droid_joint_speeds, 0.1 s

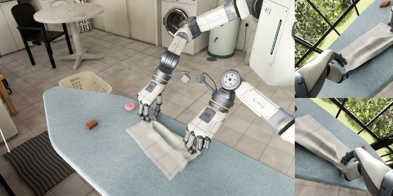R joints 62 24 -84 90 42 -55 40, 485 22 895, -1 0 -100, 83 56 -1, 23, tips 15 27 125, 23 65 126, 6 66 126, -10 40 66, -21 39 60. L joints 14 46 -42 134 5 -104 83, 360 204 916, 2 1 -100, -83 -55 -3, 24, tips 15 -28 124, 24 -67 125, 6 -66 126, -10 -40 66, -21 -39 59. Torso joints 642. Camera 516 680 1440, -2 -82 -57, -100 6 -5

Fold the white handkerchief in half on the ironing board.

[0.00, 0.00, 0.00, 0.00, 0.00, 0.00, 0.00, 0.75, 0.000, 0.000, 0.000, 0.000, 0.000, 0.000, 0.000, 0.000, 0.000, 0.000, 0.000, 0.000, 0.000, 0.000, 0.000, 0.01, 0.00, 0.01, -0.02, 0.01, 0.01, -0.01, 0.75, 0.000, 0.000, 0.000, 0.000, 0.000, 0.000, 0.000, 0.000, 0.000, 0.000, 0.000, 0.000, 0.000, 0.000, 0.000, 0.000]
